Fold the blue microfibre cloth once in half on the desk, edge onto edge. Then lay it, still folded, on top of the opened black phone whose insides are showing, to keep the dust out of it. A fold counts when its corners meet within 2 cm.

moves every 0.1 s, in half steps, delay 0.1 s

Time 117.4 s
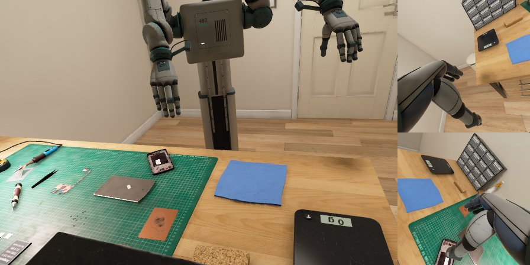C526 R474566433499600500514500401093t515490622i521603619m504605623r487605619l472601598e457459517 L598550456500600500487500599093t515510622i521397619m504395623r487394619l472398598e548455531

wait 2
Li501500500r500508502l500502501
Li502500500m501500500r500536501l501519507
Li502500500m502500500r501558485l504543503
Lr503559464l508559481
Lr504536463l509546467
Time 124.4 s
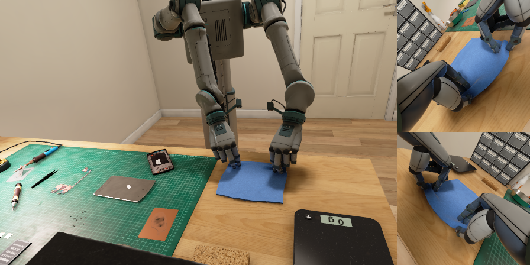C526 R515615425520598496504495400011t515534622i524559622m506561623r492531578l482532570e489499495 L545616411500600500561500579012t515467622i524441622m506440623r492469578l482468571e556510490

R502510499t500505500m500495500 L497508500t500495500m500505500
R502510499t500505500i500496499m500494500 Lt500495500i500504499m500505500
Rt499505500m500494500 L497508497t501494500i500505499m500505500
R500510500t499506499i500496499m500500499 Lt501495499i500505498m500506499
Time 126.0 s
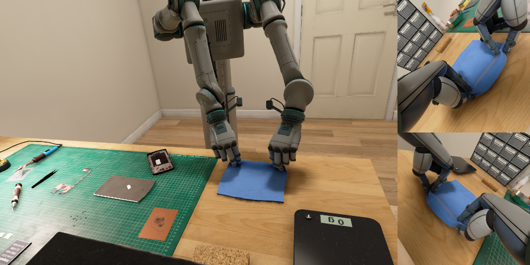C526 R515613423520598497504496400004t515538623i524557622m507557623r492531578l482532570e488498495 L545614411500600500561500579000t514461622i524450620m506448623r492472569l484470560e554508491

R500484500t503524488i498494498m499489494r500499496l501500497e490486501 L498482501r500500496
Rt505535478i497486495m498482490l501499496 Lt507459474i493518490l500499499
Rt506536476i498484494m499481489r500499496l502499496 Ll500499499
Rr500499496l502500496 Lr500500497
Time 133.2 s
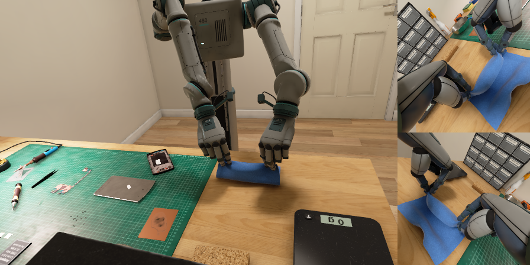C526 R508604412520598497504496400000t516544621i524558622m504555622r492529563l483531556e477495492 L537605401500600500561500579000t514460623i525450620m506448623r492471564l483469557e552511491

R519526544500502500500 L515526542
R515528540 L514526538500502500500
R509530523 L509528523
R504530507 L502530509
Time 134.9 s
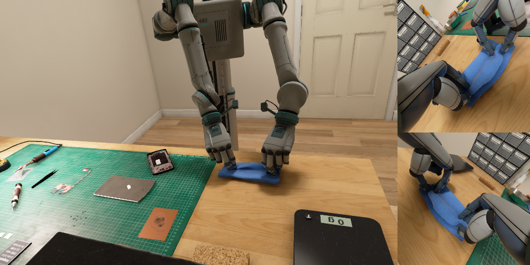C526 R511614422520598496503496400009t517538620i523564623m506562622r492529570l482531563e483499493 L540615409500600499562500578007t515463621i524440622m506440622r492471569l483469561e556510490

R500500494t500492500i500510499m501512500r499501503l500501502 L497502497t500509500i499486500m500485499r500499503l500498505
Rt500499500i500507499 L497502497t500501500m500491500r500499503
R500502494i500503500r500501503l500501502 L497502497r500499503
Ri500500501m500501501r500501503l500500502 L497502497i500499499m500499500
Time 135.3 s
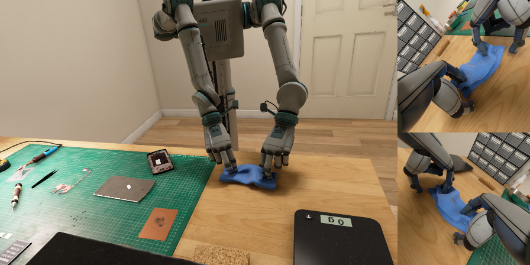C526 R511614421520598496503496400046t515519622i523580622m507580622r491531575l482532567e483499493 L539615409500600499562500578047t515481622i523419623m506419622r492469577l482468570e556511490

R499502496i500498501m500500501 L497504497i500501500m500501500
R500504494i500497500m500498501l501500503 L497504497i500502500m500502501
Ri500497500 L497502497i500503501m500502501
R500504497i500497500m499498500 L497502497i500503500m501503501
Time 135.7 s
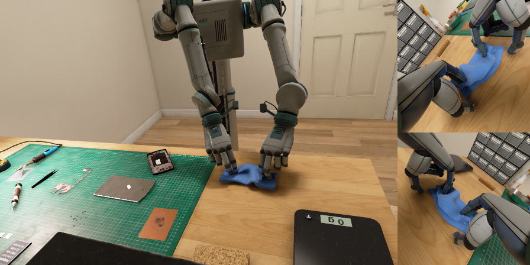C526 R512615420520598496503496400043t515520622i524578623m507578623r491532578l482532570e483500492 L539616408500600499562500578045t515480622i523420622m506421622r491469578l482467570e555511490

R500504497 L497504497i500503500
R500504497i500498500m499498500 Li501503500m500502501
Ri500498500 Lm500502500
L500504500i500502500
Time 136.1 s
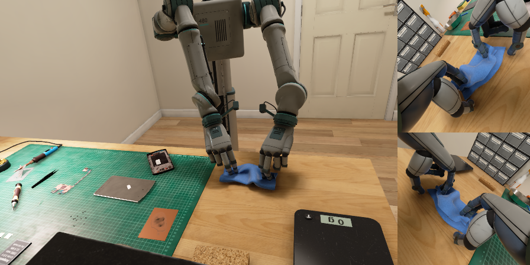C526 R512615419520598496503495400041t515520622i524576623m506576623r491532579l482532571e483500492 L538616408500600499562501578041t515480622i524424623m506424623r491469578l482467570e555512490

Li500502500
R501500502t500498500i501501500m500502501 L501500502t500502500i500499500m500499500
R501482504 L504482505
R504460507 L505460509m500498500
R506436510i500501500 L506436513
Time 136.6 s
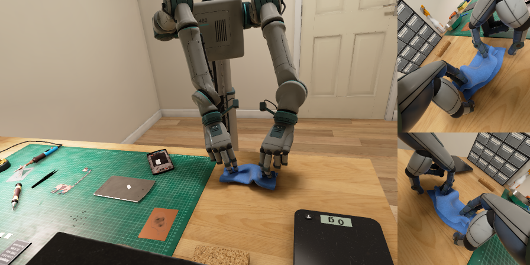C526 R512613420520598496503496400043t515519622i524576623m506577623r491532579l482532571e483499493 L539614408500600499562500578043t515482622i524424623m506424623r491469578l482467570e555510490

R508428512500496500500i499501500m500500499 L510426518
R502450506500484503500 L517444517502498499500
R496482495498472504500 L526472515503494500500
R492502488497466505500 L527488514503494500500e519472507
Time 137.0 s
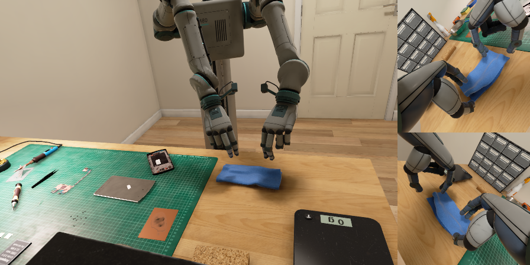C526 R513600422519598497511495401044t515518622i524577623m506577623r491532579l482532571e481488496 L542600412501600499562500579044t515482622i524423623m507422623r491469578l482467570e554497493

R494506487495464504500 L529490512500494500500e524474506
R495506491495466504500 L530488517500494500500
R494504492495466504500 L530488520500494500500
R494504492495466504500 L530488517500494500500
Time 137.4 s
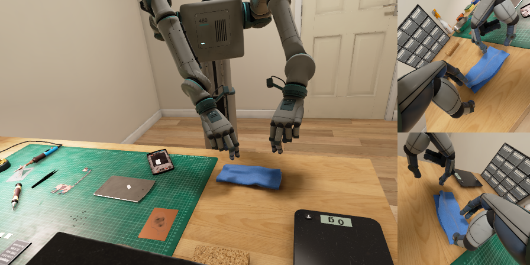C526 R512601420516599499533493406044t515518622i523577623m506577623r491532579l482532571e466492491 L547598414500600500558500581044t515482622i524423623m507422623r491469578l482467570e558491495

R492506491497466503500 L529490515503494500500
R494506490497466503500 L529490515503494500500
R491504489495466504500 L530490517500494500500
R492504491495466504500 L530488517500494500500
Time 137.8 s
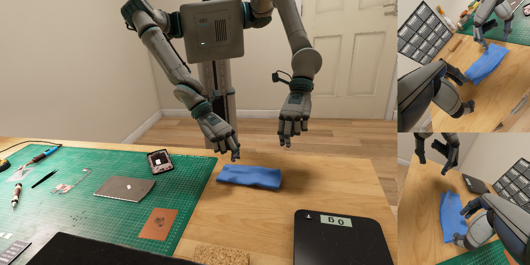C526 R511602418513599500559492420044t515518622i523577623m506577623r491532579l482532571e449501488 L554596418500600500554500584044t515482622i524423623m507422623r491469578l482467570e561487497

R492506491495466504500 L530488517500494500500
R492506491495468504500 L529488515500494500500
R492506491497468503500 L530490517502496499500e519484510
R495506491497468503500 L529490515502496499500
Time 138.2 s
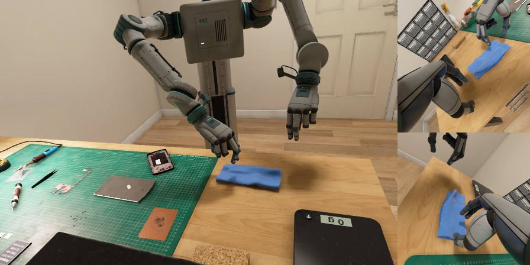C526 R509603416510600499578492438044t515518622i523577623m506577623r491532579l482532571e439514489 L561593422500600500550500587044t515482622i524423623m507422623r491469578l482467570e565483499

R496504493497470503500 L526492515501494502500
R496504495497472503500 L522492513501494502500
R497504497497478503500 L519492510
R497502497498484501500 L515494508500498500500
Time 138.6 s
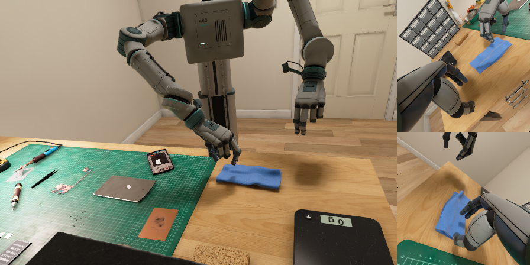C526 R508604414508600498590492457044t515518622i523577623m506577623r491532579l482532571e438524489 L566591425500600501547499588044t515482622i524423623m507422623r491469578l482467570e568480501

R500502497498490501500 L511496507500498500500
R502500499498494501500
hold
hold
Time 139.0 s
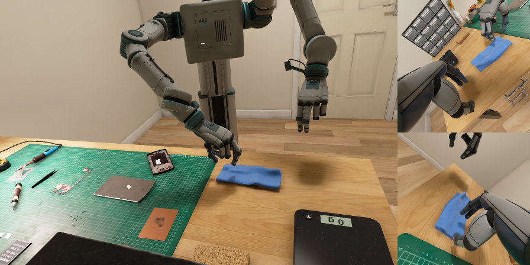C526 R508604414507600498593493464044t515518622i523577623m506577623r491532579l482532571e439526489 L568590426500600501546500589044t515482622i524423623m507422623r491469578l482467570e569478502

hold
L486510493
L470522486
L456532479
L447538474
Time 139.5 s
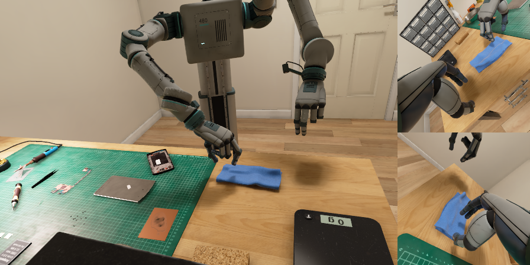C526 R508604414507600498593493464044t515518622i523577623m506577623r491532579l482532571e439526489 L565592425500600501546499589044t515482622i524423623m507422623r491469578l482467570e568480501

L438542474e476538478
L438542474e475542479
L448542476e476544481
L463540478499500498500e486542483
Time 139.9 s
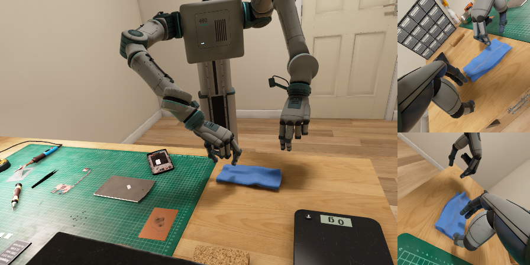C526 R508604414507600498593493464044t515518622i523577623m506577623r491532579l482532571e439526489 L552601419500600501546499589044t515482622i524423623m507422623r491469578l482467570e562489496

L476536484m500501500e491536486
L484528487e494530490
L488524486
L492522481
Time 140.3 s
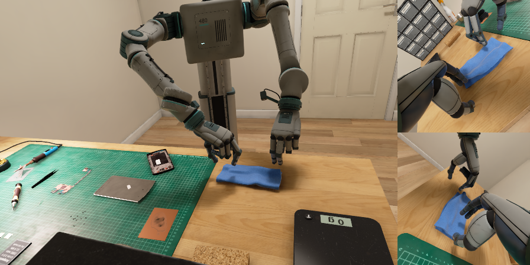C526 R508604414507600498593493464044t515518622i523577623m506577623r491532579l482532571e439526489 L546609416500600501546499589044t515482622i524423623m506423623r491469578l482467570e559497493

L492518475
L491514474
L491510477
L492510481
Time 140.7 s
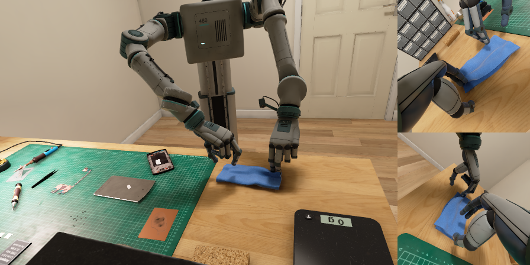C526 R508604414507600498593493464044t515518622i523577623m506577623r491532579l482532571e439526489 L544613411500600501546499589044t515482622i524423623m506423623r491469578l482467570e556504491

L496508485
L497508490
L499506498
L502504506i500499500m500499500
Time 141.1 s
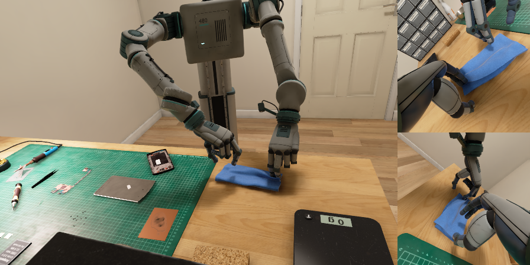C526 R508604414507600498593493464044t515518622i523577623m506577623r491532579l482532571e439526489 L543615408500600501546499589044t515482622i524424623m506423623r491469578l482467570e553509491

L505502512
L507502518
L510502521
L510500521
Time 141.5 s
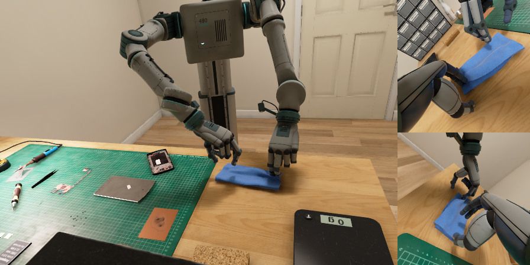C526 R508604414507600498593493464044t515518622i523577623m506577623r491532579l482532571e439526489 L544615410500600501546499589045t515482622i524422623m506422623r491469578l482467570e555507491

L508502522
L507500518
L504492515i500501500
L503482510m499501500
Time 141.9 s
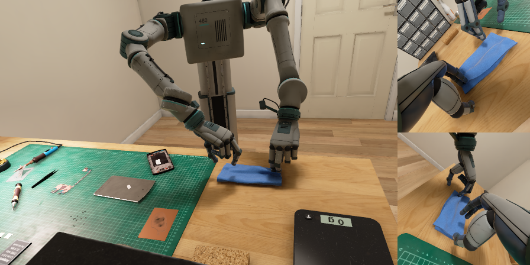C526 R508604414507600498593493464044t515518622i523577623m506577623r491532579l482532571e439526489 L545615414500600500546500589045t515482622i524422623m506422623r491469578l482467570e559503491

L504466505e502468509
L508450504
L521436509m501500500
L535432517m501500500
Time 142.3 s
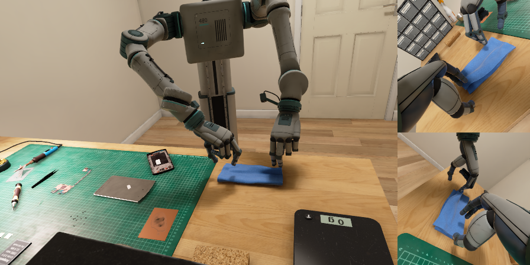C526 R508604414507600498593493464044t515518622i523577623m506577623r491532579l482532571e439526489 L547608415500600500546500589044t515482622i524423623m506423623r491469578l482467570e560496493

R500500500 L554440527
L569454536e540450526
L568466534e541460523
L557472528e531470518
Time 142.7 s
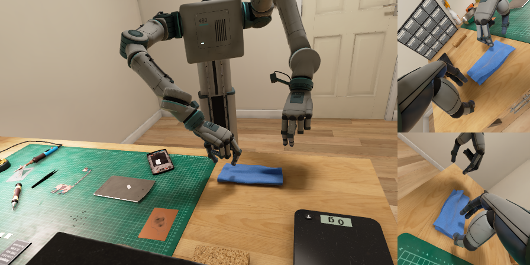C526 R508604414507600498593493464044t515518622i523577623m506577623r491532579l482532571e439527489 L555596420501600500546500589044t515482622i524423623m507423623r491469578l482467570e564484498

L544480521
L529486515
L514492507
hold
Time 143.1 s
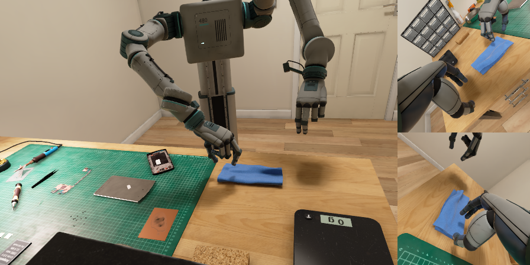C526 R508604414507600498593493464044t515518622i523577623m506577623r491532579l482532571e439526489 L567591426500600500546500589044t515482622i524423623m507423623r491469578l482467570e570479502

hold
L500502500
R500502500
R501514502500494500500
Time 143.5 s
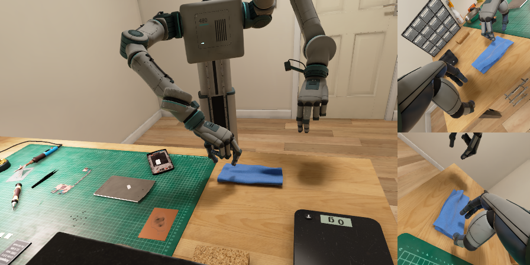C526 R508604414507600498593493464044t515518622i523577623m506577623r491532579l482532571e440526489 L568590426500600501546499589044t515482622i524423623m507423623r491469578l482467570e570478502

R504528502500488500500
R504534502500486500500 L500500500
R504536502500488500500
R501532502
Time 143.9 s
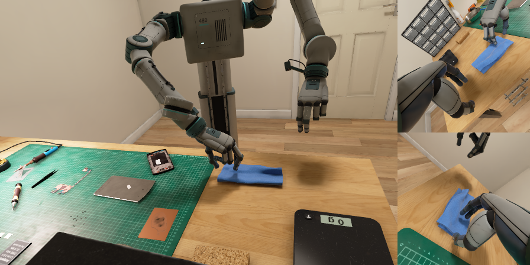C526 R509610414507600498596493471044t515518622i523577623m506577623r491532579l482532571e443531488 L568590426501600501546499589044t515482622i524423623m507423623r491469578l482467570e570478502

R501526502
R500516500500500500500
R500512500
R500508500
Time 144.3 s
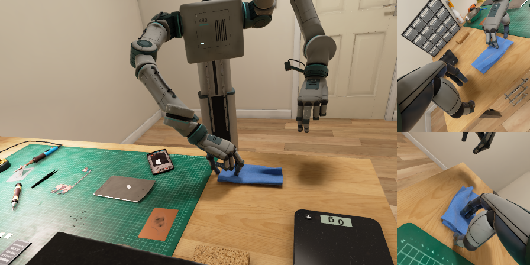C526 R509614414508600499596492473044t515518622i523577623m506577622r491532579l482532571e446536489 L568590426501600501546499589044t515482622i524423623m507423623r491469578l482467570e570478502

R500508500
hold
Rt500500501
Rm501500501
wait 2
Rt499500500i501500500m500501500
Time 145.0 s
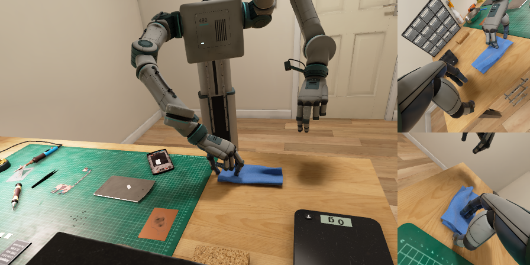C526 R509614414507600498596492473044t516518622i524577623m507577623r491532579l482532571e447536489 L568590426500600501546499589044t515482622i524423623m507423623r491469578l482467570e570478502

Rt499505500i500495500m500494500
R501510502
R503508500i500495500
Rt500505500i500495500m500494500
R502508499t500505500i500495500m500494500
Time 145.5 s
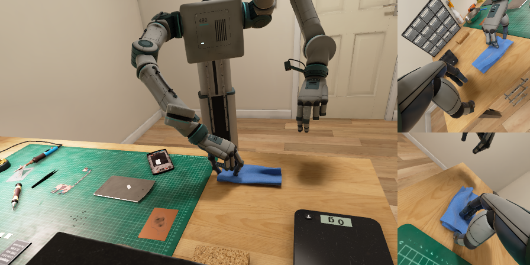C526 R510614414507600498596492473037t515521622i524573623m507572623r491532579l482532571e447536489 L568590426500600501546499589044t515482622i524423623m507423623r491469578l482467570e570478502

R503508500t500505500i500494500m500494500
Rt500506500i500494500m499494500
R500510500t500506500i500494500m499494500
R500510500t500506499i500493499m500493499
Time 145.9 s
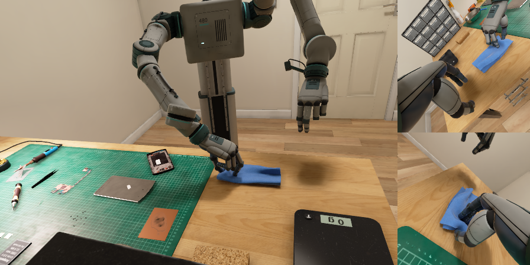C526 R511614413508600498596492473024t515527622i524566623m506566623r491532579l482532571e447536488 L568590426500600501546499589044t515482622i524423623m507423623r491469578l482467570e570478502

R500508500t500506500i500494499m500494500
R500510500t500505500i500495499m500494500
R500510500t500505500m500494500
R498510501t500505499i500497499m500499499
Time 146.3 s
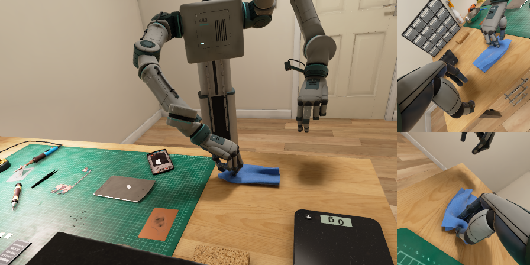C526 R512614413508600498596492473012t515533623i524560622m507560623r491532579l482532571e448536488 L568590426500600501546499589044t515482622i524423623m507423623r491469578l482467570e570478502

R498510501t500506499
R500510500t500506499i499500500
hold
Rm500501501
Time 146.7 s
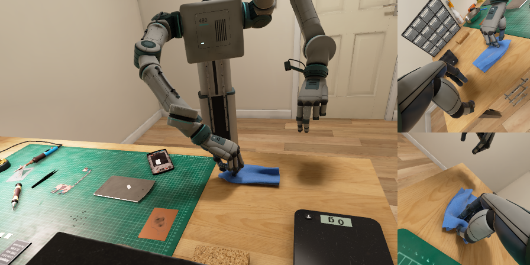C526 R512614413508600498596492473009t515536622i524559622m507559622r491532579l482532571e449537488 L568590426500600501546499589044t515482622i524423623m507423623r491469578l482467570e570478502

R498508501t500501500i500499500
Rt502515494i499497499m499495498r500499497l500500499
R500500497500500500500t504530485i498489496m499487494r500499496l501499497
R500488500t506539476i497482493m499481490r500499496l501499496
R498474501501500502500t506536478i497483494r500499496l502499496
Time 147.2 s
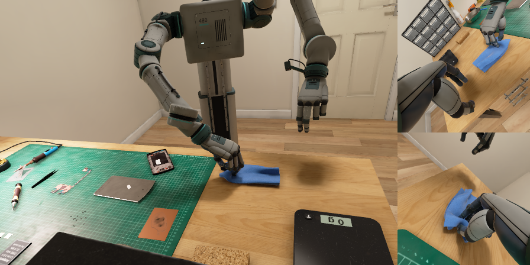C526 R512614413508600498596492473005t515539621i523559622m506558622r491531577l482532569e449536488 L568590426500600501546499589044t515482622i524423623m507423623r491469578l482467570e570478502

R498464501r500499496l502500496
R500462500m502483491r500499496l502500496
R500476500i499482494r500499496l501499496
R500492500t508535478r500499496l500499496
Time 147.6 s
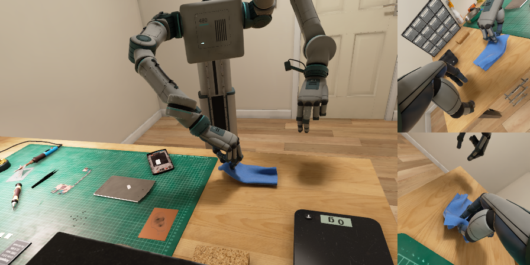C526 R512607413507600498596493473003t513540621i521559622m503557622r492530572l484531563e446531488 L568590426500600501546499589044t515482622i524423623m507423623r491469578l482467570e570478502

R500500500r500499496
Rt508536477i499482493m502482490r500499496l500500498
R500496500r500499496l500501498
R502476499500506503500t507537477r500500496
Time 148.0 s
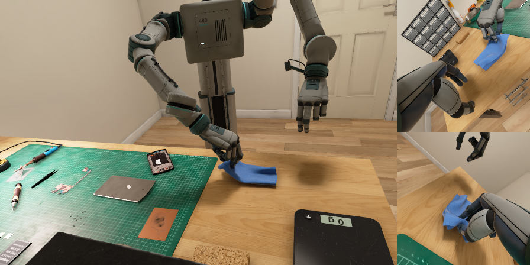C526 R512607413507600499596493473002t514540621i523558622m504557622r492529568l483530559e446530488 L568590426500600501546499589044t515482622i524423623m507423623r491469578l482467570e570478502

R502452499501514504500m500480490l500501499
R502428499501520504500t506538477m499480490r500500497
R501412502502526506500i494482493r500500497
R494402500502530506500m499479489
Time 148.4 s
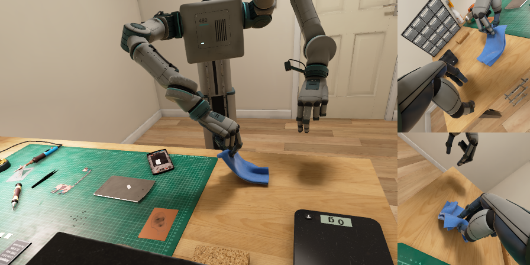C526 R512597413504600498593495464002t515540621i526557622m505558622r492528565l483531557e442521487 L568590426500600501546499589044t515482622i524423623m507423623r491469578l482467570e570478502

R483400499502532506500t507538476i497480492
R457410499503534503500e474414525
R431426498501536502500e460426534
R411446500501536502500
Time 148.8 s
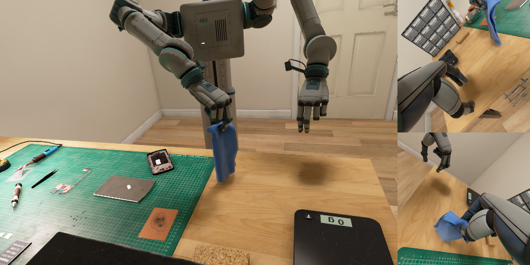C526 R505575413500600499580499440002t513540622i517558622m506557623r492528564l483531556e438500491 L568590426500600501546499589044t515482622i524423623m507423623r491469578l482467570e570478502

R401462497502536499500
R398480497502536499500
R401494497501536502500
R402504499501534502500
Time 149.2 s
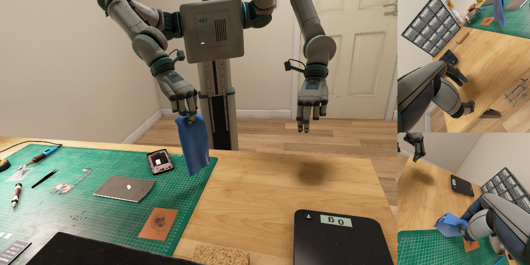C526 R486568413501600499564499423003t513540622i518558622m506557623r492528564l483531556e429489499 L568590426500600501546499589044t515482622i524423623m507423623r491469578l482467570e570478502

R407512498501532502500
R419514497501528502500
R436512499500524500500
R452510499498518501500
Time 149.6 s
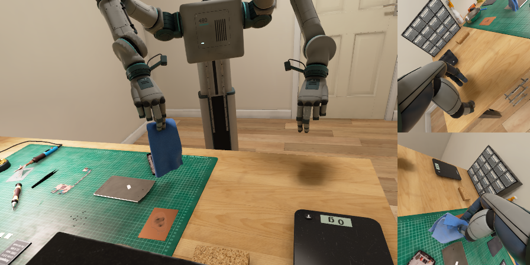C526 R465570412501600500541500409003t512540622i518558621m506557623r492528564l483531556e425484504 L568590426500600501546499589044t515482622i524423623m507423623r491469578l482467570e570478502

R466508500500512503500
R482504500501506502500
hold
hold
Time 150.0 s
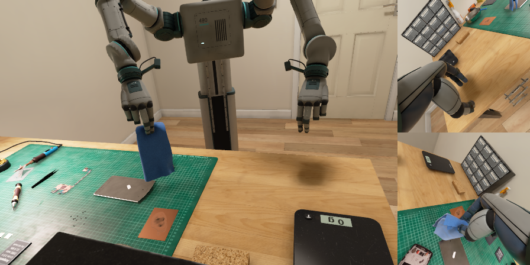C526 R458572412500600500534500406003t512540622i518557621m506557623r492528564l483531556e425482506 L568590426500600501546499589044t515482622i524423623m507423623r491469578l482467570e570478502

hold
hold
hold
hold
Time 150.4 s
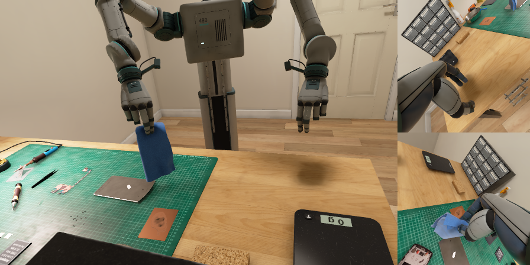C526 R458572412500600500534500406003t512540622i518557621m506557623r492528564l483531556e425482506 L568590426500600501546499589044t515482622i524423623m507423623r491469578l482467570e570478502

hold
hold
hold
hold
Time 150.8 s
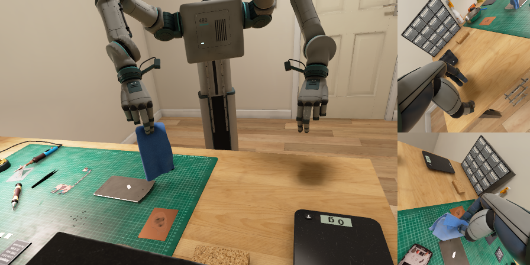C526 R458572412500600500534500406003t512540622i518557621m506557623r492528564l483531556e425482506 L568590426500600501546499589044t515482622i524423623m507423623r491469578l482467570e570478502

hold
hold
hold
hold
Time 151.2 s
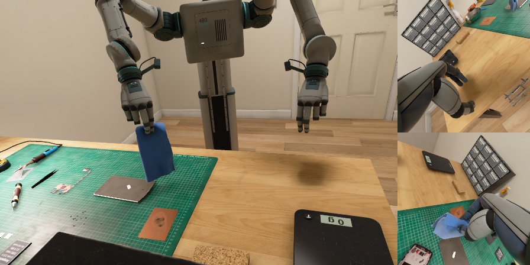C526 R458572412500600500534500406003t512540622i518557621m506557623r492528564l483531556e425482506 L568590426500600501546499589044t515482622i524423623m507423623r491469578l482467570e570478502

hold
hold
hold
hold
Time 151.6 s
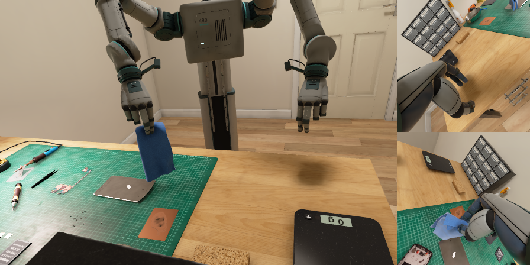C526 R458572412500600500534500406003t512540622i518557621m506557623r492528564l483531556e425482506 L568590426500600501546499589044t515482622i524423623m507423623r491469578l482467570e570478502

hold
hold
hold
hold
hold
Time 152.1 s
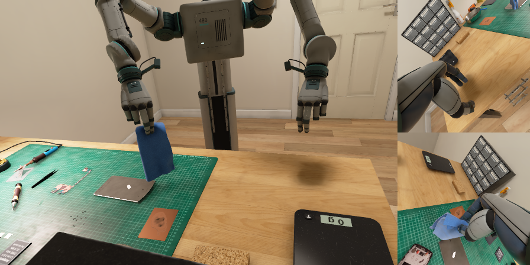C526 R458572412500600500534500406003t512540622i518557621m506557623r492528564l483531556e425482506 L568590426500600501546499589044t515482622i524423623m507423623r491469578l482467570e570478502

hold
hold
hold
R501514507
R500530516e499504498
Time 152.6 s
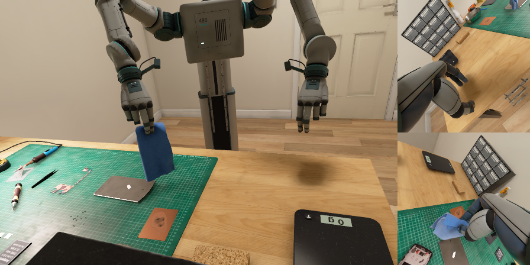C526 R458572412500600500534500406003t512540622i518557621m506557623r492528564l483531556e425482506 L568590426500600501546499589044t515482622i524423623m507423623r491469578l482467570e570478502

R498544523500502500500e500504497
R496550529
R492552541
R487552550
